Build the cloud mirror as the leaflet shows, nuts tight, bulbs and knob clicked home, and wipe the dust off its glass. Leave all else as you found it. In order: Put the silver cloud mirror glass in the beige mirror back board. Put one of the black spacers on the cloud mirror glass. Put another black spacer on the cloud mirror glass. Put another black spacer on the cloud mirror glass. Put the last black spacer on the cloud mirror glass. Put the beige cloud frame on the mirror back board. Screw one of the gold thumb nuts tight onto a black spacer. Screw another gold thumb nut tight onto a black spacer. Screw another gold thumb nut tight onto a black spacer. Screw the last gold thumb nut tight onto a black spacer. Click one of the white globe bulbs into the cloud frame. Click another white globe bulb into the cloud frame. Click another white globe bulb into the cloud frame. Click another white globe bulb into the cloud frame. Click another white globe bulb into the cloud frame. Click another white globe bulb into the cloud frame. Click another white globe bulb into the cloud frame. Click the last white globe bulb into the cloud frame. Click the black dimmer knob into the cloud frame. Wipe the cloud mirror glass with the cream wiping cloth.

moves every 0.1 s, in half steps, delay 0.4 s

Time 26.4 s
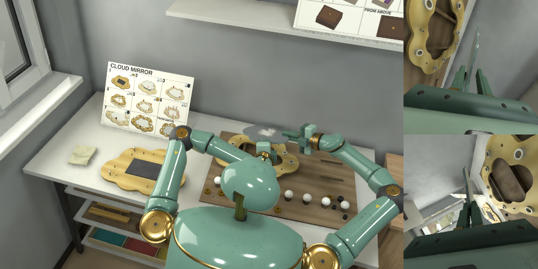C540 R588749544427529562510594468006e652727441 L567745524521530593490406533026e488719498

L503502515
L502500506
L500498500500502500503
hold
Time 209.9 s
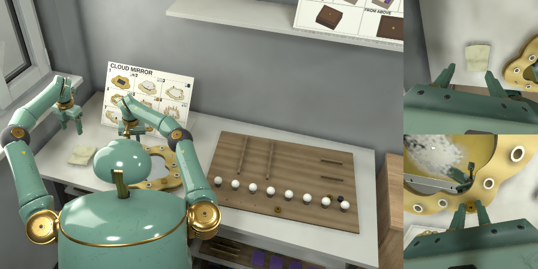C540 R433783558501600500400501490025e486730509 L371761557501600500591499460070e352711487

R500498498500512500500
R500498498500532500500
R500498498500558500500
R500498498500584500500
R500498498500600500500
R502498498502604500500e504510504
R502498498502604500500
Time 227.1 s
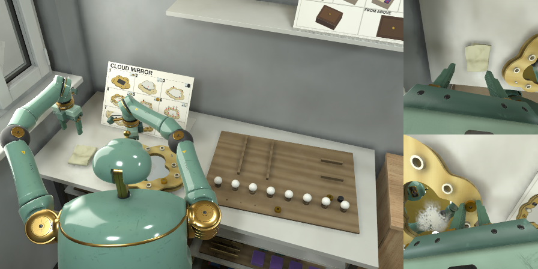C540 R433784558501600500482500598025e486732509 L371761557501600500591499460070e352711487

R500498498500602500500
R500498498500606500500
R500498498502606500500e504512504
R500498498502608500500
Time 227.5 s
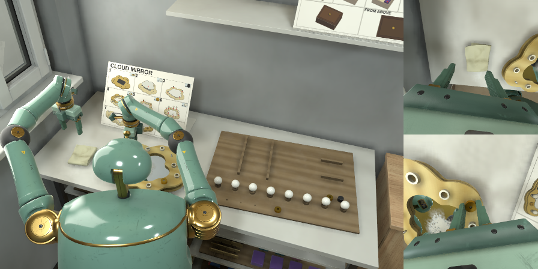C540 R433784558501600500516500599025e486732509 L371761557501600500591499460070e352711487

R500498498500608500500
R500498498500606500500
R500498498500606500500
R500498498500608500500
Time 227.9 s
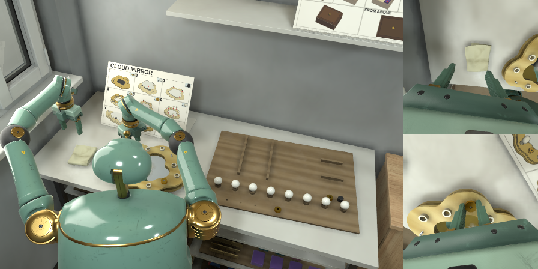C540 R433784558500600500582500557025e487734510 L371761557501600500591499460070e352711487

R500498498500608500500
R500498498500608500500
R502498498500608500500
R502498498500608498500
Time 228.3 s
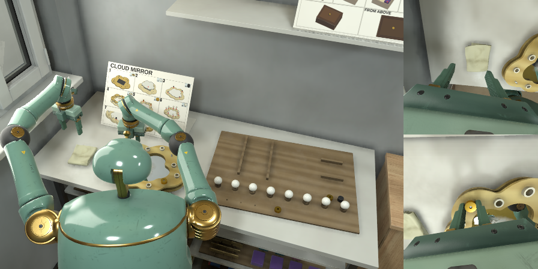C540 R433784558500600500598500480025e487735510 L371761557501600500591499460070e352711487

R502500498500608498500
R500500498500610500500
R502500498500596500500
R502498498500576500500e500512502
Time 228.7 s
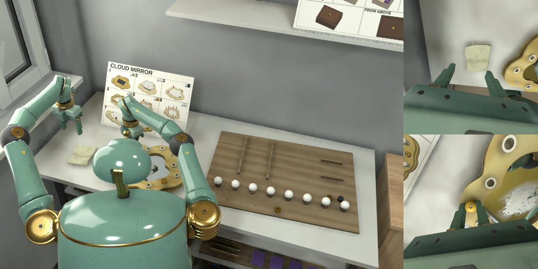C540 R433784558500600500553500415024e487736510 L371761557501600500592499460070e352711487

R500498496500548500500
R500498498500520500500
hold
hold
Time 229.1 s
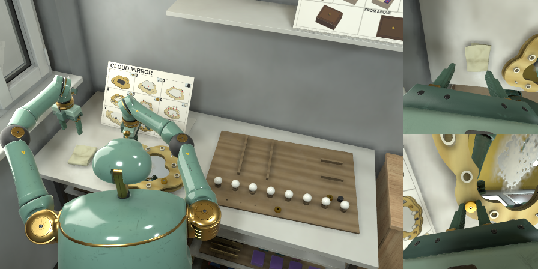C540 R434784558500600500481500402024e487738511 L371761557501600500591499460070e352711487

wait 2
R500498498500516500500
R500498498500534500500
R500498498500552500500
R500498498500564500500
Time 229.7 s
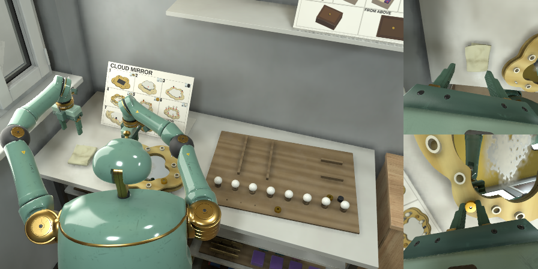C540 R434784558500600500467500405023e487739511 L371761557501600500591499460070e352711487

R500498498500570500500
R500498498500568500500
R500498498500556500500
R500498498500540500500
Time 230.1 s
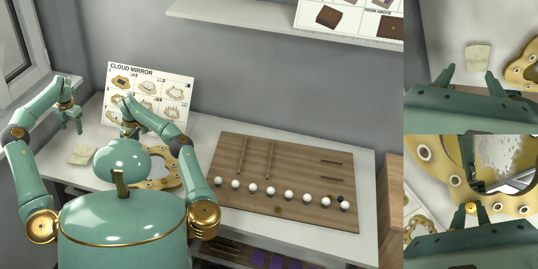C540 R434784558500600500448500415025e487739511 L371761557501600500591499460070e352711487

R500498498500520500500
hold
hold
hold
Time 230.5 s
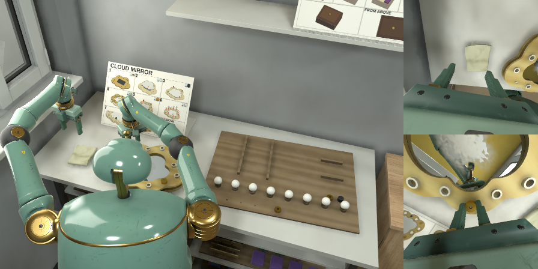C540 R433784558500600500412500452024e486741511 L371761557501600500591499460070e352711487

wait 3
R500498498500502500515
R500498498500502500512
hold
hold
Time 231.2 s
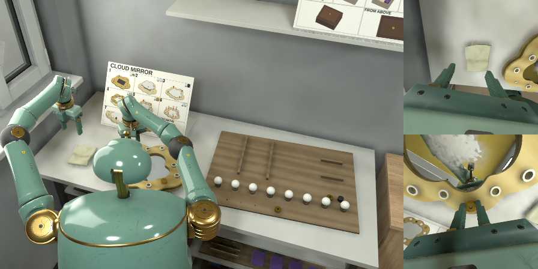C540 R433784558500600500410500456023e486741511 L371761557501600500591499460070e352711487

hold
hold
R500496498
R500490498
R500480498
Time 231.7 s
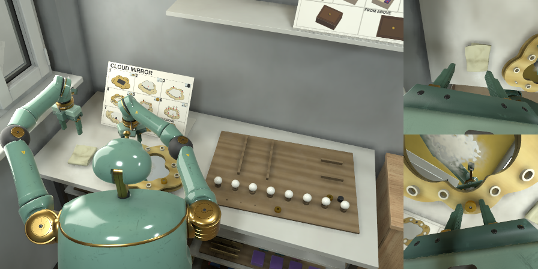C540 R433784558500600500410500457038e486741511 L371761557501600500591499460070e352711487

R502470498
R502468500500496500500
R500476500500488500500
R500480498500478500500
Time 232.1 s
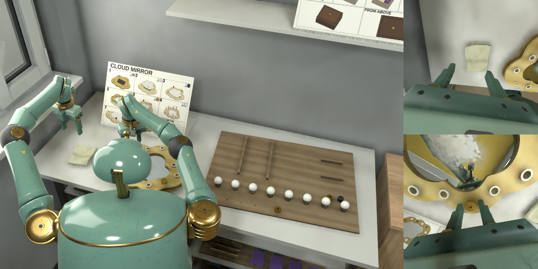C540 R433781558500600500410500457035e486739510 L371761557501600500591499460070e352711487

R504474498500468500500
R513476491500464500500
R529482482500464500500
R544490475500464500500
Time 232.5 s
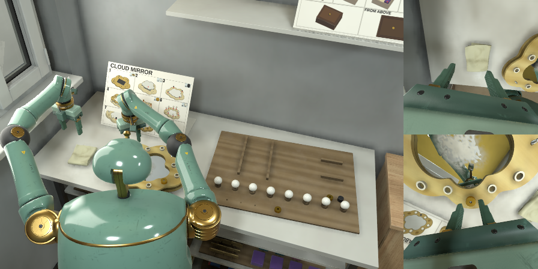C540 R433777558500600500413500451035e485736510 L371761557501600500591499460070e352711487

R556496470500464500500
R562500466500464500500
R564500464498464500500
R564500464498464500500
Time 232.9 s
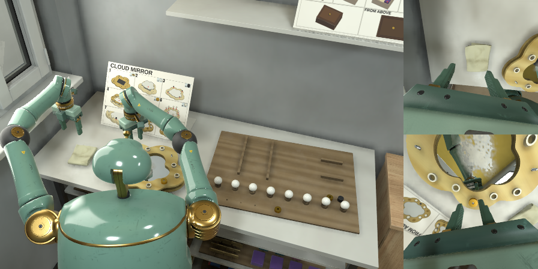C540 R438772556500600500429500430035e490733511 L371761557501600500591499460070e352711487

R564500462498462500500e576508497
R564500462498462498500
R564500464498464498500
R564498466498464500504
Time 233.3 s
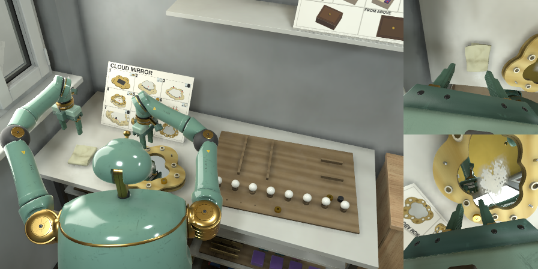C540 R451772549500600501451501413035e509734513 L371761557501600500591499460070e352711487

R562500464498464500500
R562500466500464500500
R564498466500464498497
R566498463498464498500
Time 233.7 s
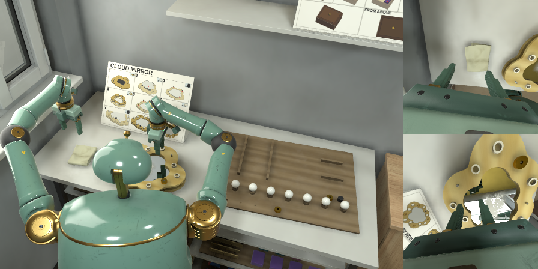C540 R465773541500600500478500403035e526735511 L371761557501600500591499460070e352711487

R564500464498464500500
R564500464498462500500
R562500464500462498500
R562500464500464498500
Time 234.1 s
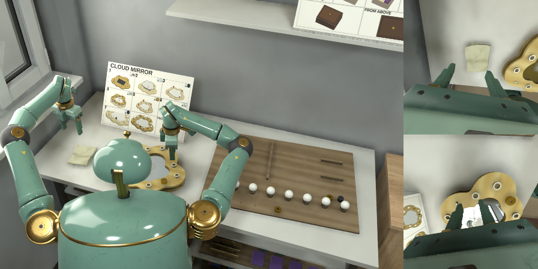C540 R478773534500600501505501400036e541735505 L371761557501600500591499460070e352711487

R564498466498464500500
R564498466498464500500
R564498464500464500500
R564498464500464500504
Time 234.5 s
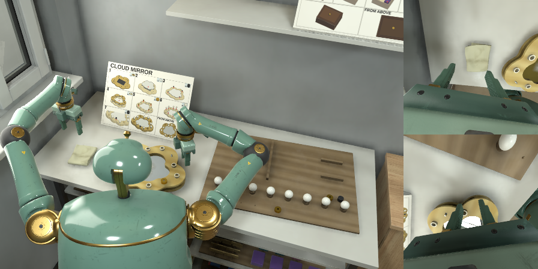C540 R492773526500600500533500406036e554735497 L371761557501600500591499460070e352711487

R562498466500464498500
R562500466500464498500
R562500466498464500497
R562498466498464500500
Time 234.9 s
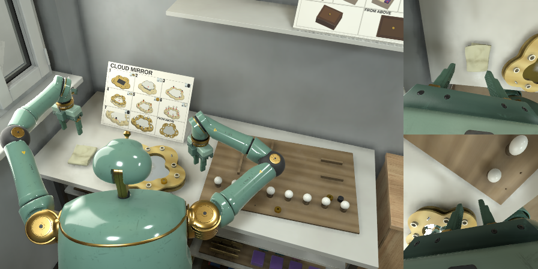C540 R506773518500600500558501419036e566735486 L371761557501600500591499460070e352711487

R562500464500462498500
R562500466500462498500
R564500466500464498500
R562498464500464500500
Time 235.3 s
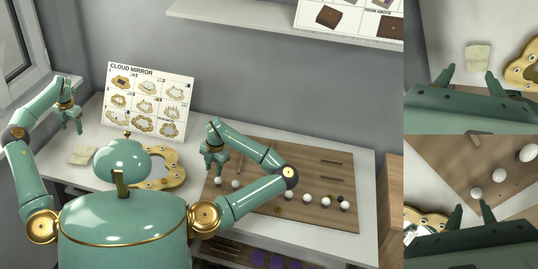C540 R519773511500600500578500438037e576737472 L371761557501600500591499460070e352711487

R562498464500464500500
R564500466500464498500
R564500466498464498500
R562498466498464498504
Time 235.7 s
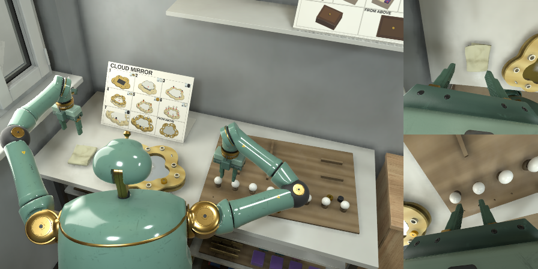C540 R533773503500600500593500462037e582741458 L371761557501600500591499460070e352711487

R562500466500464498500
R564500466500464498500
R564500466500464498497e497496432 Le500500500
R564500466500462498500
